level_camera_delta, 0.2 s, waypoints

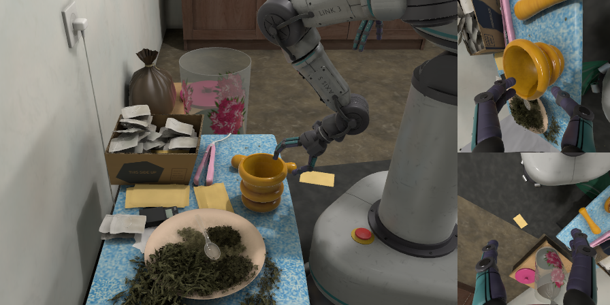R 332 360 998, 0 100 0, -69 0 -72, 83, tips 0 -50 96, 8 49 97, -8 49 97. L 123 528 739, -64 76 14, 73 65 -22, 42, tips 0 27 96, 8 -27 97, -8 -27 97. Camera 643, 0 56 83, 100 0 0

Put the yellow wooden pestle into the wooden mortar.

R500500500 L505485505505490498497t500500500i500501500m500501500
